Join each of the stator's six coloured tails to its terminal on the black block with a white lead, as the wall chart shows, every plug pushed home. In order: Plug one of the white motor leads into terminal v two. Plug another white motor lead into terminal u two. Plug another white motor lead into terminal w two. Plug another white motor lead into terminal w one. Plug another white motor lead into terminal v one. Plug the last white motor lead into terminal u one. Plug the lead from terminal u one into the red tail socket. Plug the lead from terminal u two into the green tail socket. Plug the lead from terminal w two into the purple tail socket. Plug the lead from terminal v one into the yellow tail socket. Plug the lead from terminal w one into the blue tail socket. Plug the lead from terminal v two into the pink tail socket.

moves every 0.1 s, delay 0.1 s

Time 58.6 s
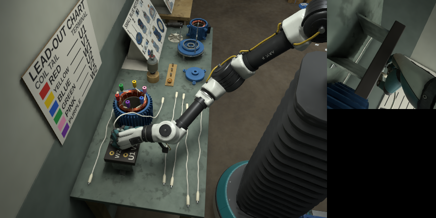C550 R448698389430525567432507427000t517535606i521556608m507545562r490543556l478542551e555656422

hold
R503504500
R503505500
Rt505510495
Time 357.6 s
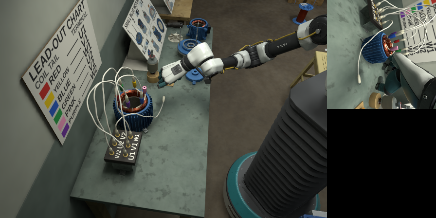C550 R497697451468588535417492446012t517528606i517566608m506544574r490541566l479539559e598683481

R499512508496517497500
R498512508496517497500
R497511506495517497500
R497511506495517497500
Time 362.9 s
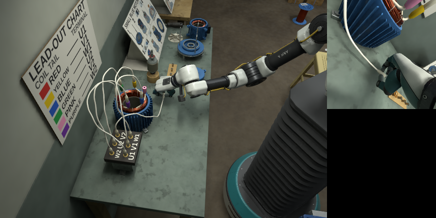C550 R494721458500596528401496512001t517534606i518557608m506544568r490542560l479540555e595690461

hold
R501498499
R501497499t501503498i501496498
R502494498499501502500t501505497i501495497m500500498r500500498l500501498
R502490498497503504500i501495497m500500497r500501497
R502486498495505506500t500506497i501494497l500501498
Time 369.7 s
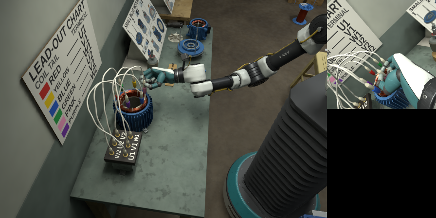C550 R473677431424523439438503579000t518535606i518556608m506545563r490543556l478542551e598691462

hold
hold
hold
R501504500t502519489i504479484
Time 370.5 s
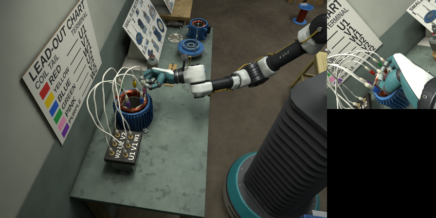C550 R473678430424523439438502579000t519536605i519557608m506545563r490543556l478542551e598691462

R502508500
R503507500
R503509500
R503510500
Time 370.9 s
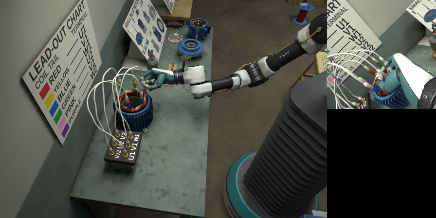C550 R473679431424523439438502578000t519536605i518557608m506545563r490543556l478542551e598691462

R503512500t501519489
Rt501520487i505479485
R502513500
hold
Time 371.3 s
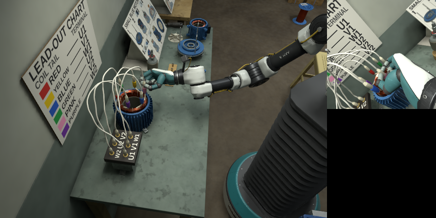C550 R473679431424522439438502578000t520537605i519557608m506545563r490543556l478542551e598691462

hold
hold
R502509501
R502506500
R502502500
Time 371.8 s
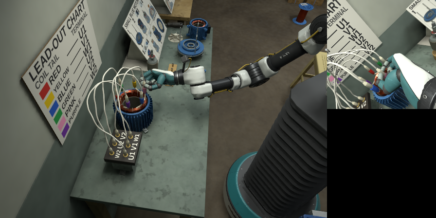C550 R473679430424523439438502578000t520537605i519557608m506545563r490543556l478542551e598691462

R502499500
R502496500
R502494499
R502494499
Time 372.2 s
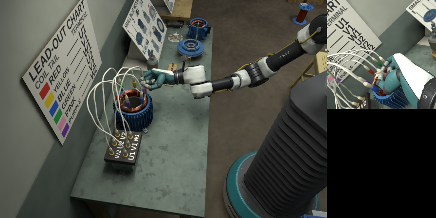C550 R473679430424524439438503579000t519537605i518557609m506545563r490543556l478542551e598691462

Rt502518488i505480485m500500499
hold
Rt503520487i505479484
hold
Rt502517489i504481487
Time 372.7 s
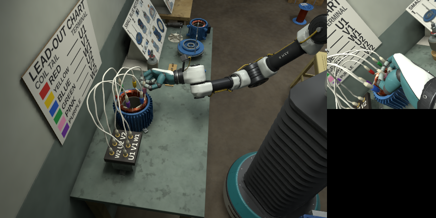C550 R473679430424524440438503579000t518537605i518557609m506545562r490543556l478542551e598691462

R502496500t502515491i504483489
R502497500t502513492i503484490
R502499500i503485490
Rt501507497i501492496
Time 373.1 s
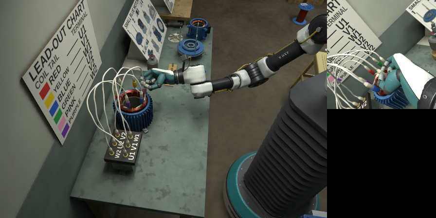C550 R473679430424523439438503579000t518537606i518557609m506545562r490543556l478542551e598691462

Rt499500500i499500500
Rt500498500i500502500
Rt500496501i500504499
Rt500491501i499509499m500499503r500499502l500499501
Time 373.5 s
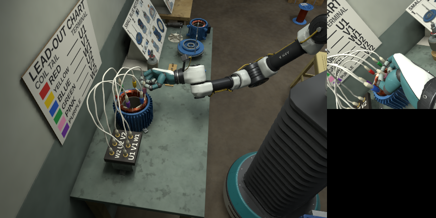C550 R474678430424523439438503579002t518535606i518559610m506545562r490543556l478542551e598691462

Rt500490502i499509499m500499506r500500504l501498505
Rt499496500i499505499r500499504l500499503
Ri500500499m500500506l501498503
R503498501i500499500m500500506r500497504l501498503
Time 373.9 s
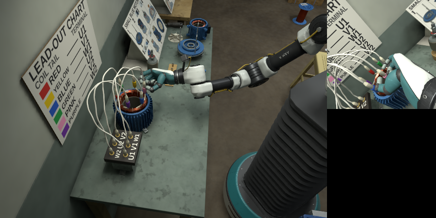C550 R473679430424524440438503579015t518526607i517568608m506544567r490542560l479540555e598691462

R505498502m500500505r500498504
R507496505r500499504l500500502
R510494507
R514490510501500500500t500499500r500500502l500500501
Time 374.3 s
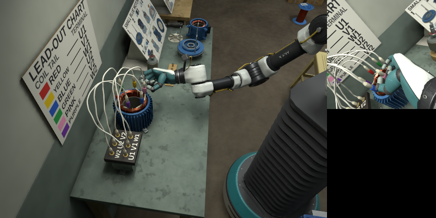C550 R475679431424524440438503579013t517527607i517567608m506544574r490540564l479538558e599691463

R517489512502501499500l500500501
R519487513504503497500t500496500i500504500
R520487512507505494500
R520488509509506493500t499490501i498511500
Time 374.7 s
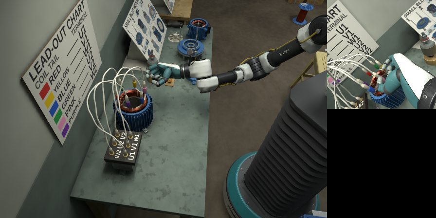C550 R480675436423527442440502580015t517526607i517568608m506544574r490540566l479539559e602690472

R520489506510507492500t499490502i499509501
R520490503510507492500t499492503i499508504
R520490502510507492500t499492510i499512515
R520491502510507493500i499508511
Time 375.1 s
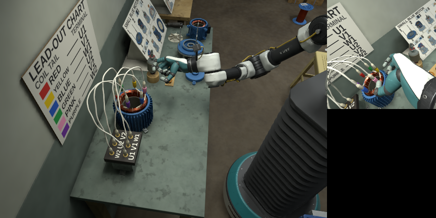C550 R488672440422541453447498585031t516515609i516579610m506544574r490540566l479539559e603690473

R519492503509506493500t500488512i500513510
R518493502507505494500i500507504
R515494502506505495500t501484504i501512501
R512496501505504496500t500493501i500504500
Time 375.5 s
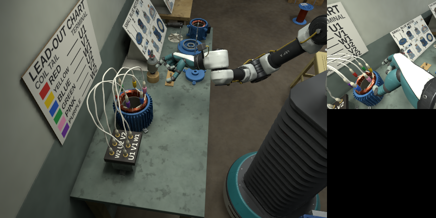C550 R495670442423554465454492588052t516502623i515595625m506544574r490540566l479539559e603691468

R508497500t501489499i500508499
R504497500502501499500t499493499i500505499
R502498500
hold
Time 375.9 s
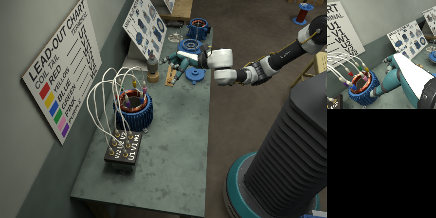C550 R499669443424558470457489590070t516489623i515605624m506544574r490540566l479539559e603693465

hold
hold
hold
hold
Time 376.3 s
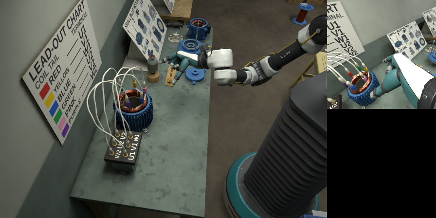C550 R499669443424558471457489590072t515488623i515606624m506544574r490540566l479539559e603693465

hold
hold
hold
hold
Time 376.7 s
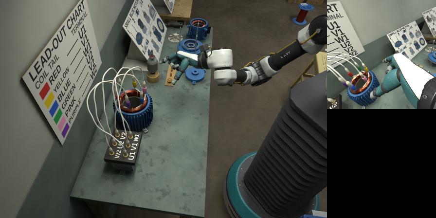C550 R499669443424558471457489590072t515488623i515606624m506544574r490540566l479539559e603693465

done
